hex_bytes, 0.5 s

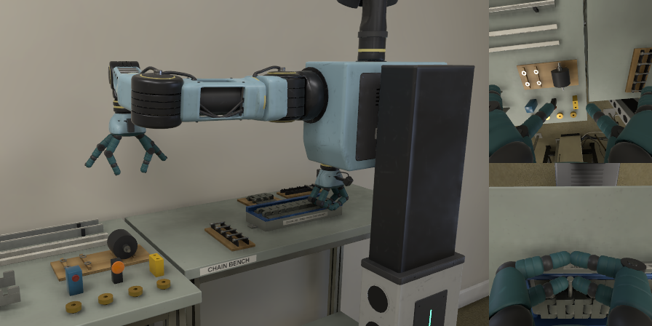R 259 456 1378, 0 100 -1, -85 0 -53, 0, tips 19 -7 108, 19 6 108, -19 10 109, -19 -10 109. L -281 262 1131, 0 100 0, 90 0 43, 112, tips 19 92 115, 19 -91 115, -19 -32 131, -19 31 132. Base. Camera 483, 0 22 98, 100 -1 0

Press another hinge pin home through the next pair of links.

7B27FC7FF800800800FFF800800800800800800800800800800800800805800802800800800000800800800800800800800800800800800800800800800
